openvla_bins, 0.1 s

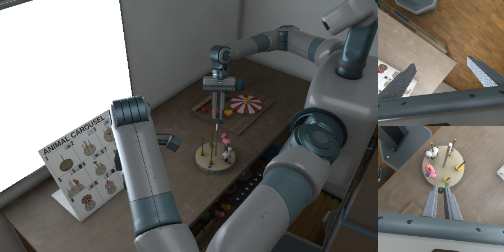R 122 -42 1461, -1 94 34, -100 -3 6, 15. L -112 180 829, 1 77 64, 6 63 -77, 128. Base. Camera 1818, -1 -77 -63

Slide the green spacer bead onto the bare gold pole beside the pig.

124 134 125 127 127 128 16 128 128 128 128 128 128 255 128 128 128
